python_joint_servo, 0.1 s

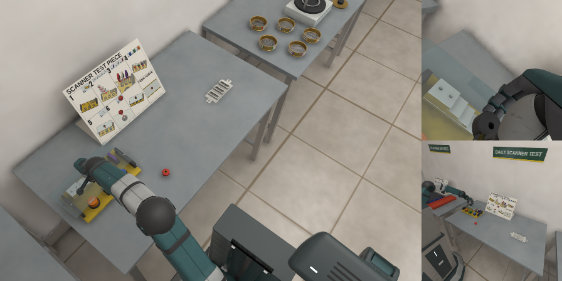R joints 96 38 86 19 -3, -2 -663 124, -3 0 -100, -7 -100 0, 29, tips 14 24 124, 21 67 125, 4 69 125. Torso joints 572. Base. Camera 194 10 1301, -45 -29 -85, -60 80 5
arm.servo_j([1.684, 0.661, 1.503, 0.331, -0.049])
arm.gripper.move(0.029)
arm.move_thumb(0.014, 0.024, 0.124)
arm.move_index(0.021, 0.067, 0.125)
arm.move_middle(0.004, 0.069, 0.125)
torso.move(0.572)
base.move(0.000, 0.000, 0.000)

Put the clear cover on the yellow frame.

arm.servo_j([1.689, 0.658, 1.504, 0.332, -0.053])
arm.gripper.move(0.014)
arm.move_thumb(0.016, 0.049, 0.117)
arm.move_index(0.021, 0.052, 0.120)
arm.move_middle(0.004, 0.060, 0.122)
